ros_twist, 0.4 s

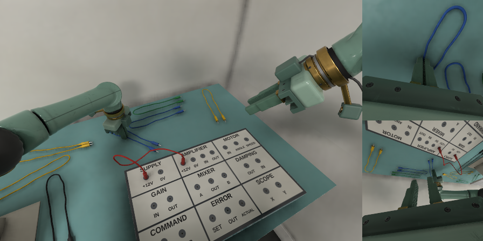R 460 -210 288, 34 51 -79, -83 55 0, 21. L 643 171 12, 0 0 -100, 94 -35 0, 3. Base. Head -7 45. Camera 199 -10 525, 70 -9 -71, -12 -99 0

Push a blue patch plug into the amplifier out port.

right_twist: {linear: {x: 0.011, y: 0.019, z: 0.000}, angular: {x: 0.00, y: 0.00, z: 0.00}}
right_gripper: {position: 0.040}
left_twist: {linear: {x: -0.001, y: -0.011, z: 0.191}, angular: {x: 0.03, y: -0.04, z: -0.12}}
left_gripper: {position: 0.000}
cmd_vel: {linear: {x: 0.000, y: 0.000}, angular: {z: 0.000}}
head: {pan: 0.00, tilt: 0.00}
